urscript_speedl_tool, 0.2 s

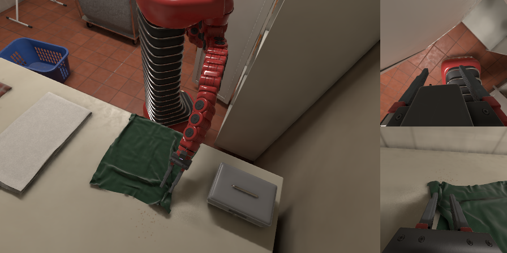R 5 808 214, -41 50 -76, -88 0 48, 30. L 335 1053 1437, 0 100 0, 38 0 -92, 80. Camera 1750, 10 84 53, 99 -12 0

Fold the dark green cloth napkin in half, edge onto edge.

speedl(in_tool([0.025, -0.012, -0.046, 0.03, -0.06, 0.04]), a=5) # right
rq_move(161) # right
speedl(in_tool([0.000, 0.000, 0.000, 0.00, 0.00, 0.00]), a=5) # left
rq_move(0) # left
